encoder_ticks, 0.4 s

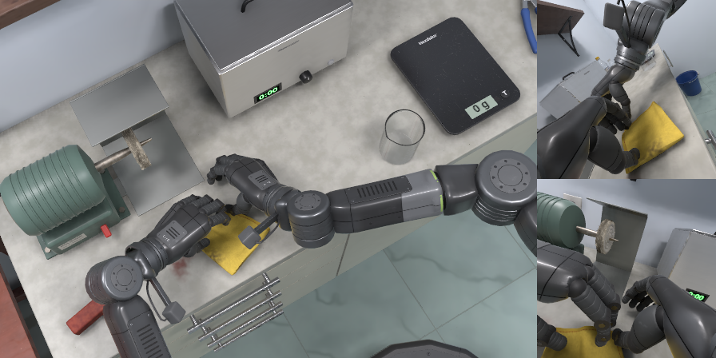R joints 88 -3 -91 68 -152 55 -80, 632 190 24, 30 42 -85, 95 -5 31, 44, tips 15 18 124, 21 77 126, 4 78 125, -12 78 122, -27 80 110. L joints 58 40 -27 70 103 -81 -59, 576 238 27, 9 -39 -91, -28 87 -40, 38, tips 15 -21 124, 21 -73 125, 4 -74 125, -13 -74 122, -28 -76 109. Torso joints 237. Camera 244 265 1103, 32 -14 -94, -50 -87 -4
3049,2009,1015,2820,320,2670,1133,44,15,18,124,21,77,126,4,78,125,-12,78,122,-27,80,110,2712,2502,1738,2840,3225,1123,1373,38,15,-21,124,21,-73,125,4,-74,125,-13,-74,122,-28,-76,109,237

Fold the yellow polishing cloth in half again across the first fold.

3047,2007,1013,2818,316,2669,1136,51,14,12,124,21,77,126,4,78,125,-12,78,122,-27,80,110,2746,2499,1698,2842,3178,1105,1409,41,14,-18,124,21,-73,125,4,-73,125,-13,-74,122,-28,-77,109,237
